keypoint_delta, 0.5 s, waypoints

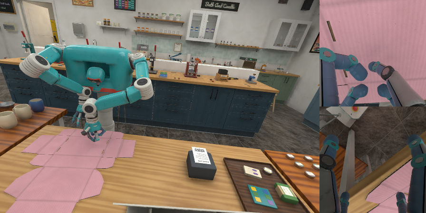R -483 561 867, 0 97 -26, -2 -26 -97, 126, tips 0 -72 124, 72 0 123, 0 72 123, -72 0 123. L -325 548 671, 0 100 0, -75 0 -66, 6, tips 0 0 123, 19 0 91, 0 -19 91, -19 0 91. Base. Camera 1387, 4 41 91, 100 -9 0

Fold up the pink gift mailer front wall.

R496492478531495512465513516t500499500i500500500m500501500r500500500 L511496520496500496510500491t500500500i500500500m500500500r500500500 B500500500
